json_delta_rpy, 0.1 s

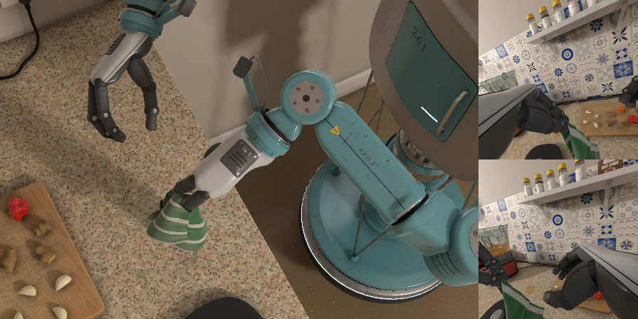R 653 -61 1172, 8 80 -60, 99 1 15, 34, tips 15 22 124, 21 71 125, 4 71 125. L 631 64 1177, 41 -25 -88, -83 -49 -25, 0, tips 14 -40 126, 23 -49 125, 4 -50 127. Camera 788 434 2094, -24 -37 -90, -88 47 4

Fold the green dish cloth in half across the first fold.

{"right": {"position": {"x": -0.3, "y": -3.9, "z": -3.1}}, "left": {"position": {"x": 1.9, "y": 3.0, "z": 3.2}, "rotation": {"roll": 3.0, "pitch": 1.8, "yaw": -1.2}}}
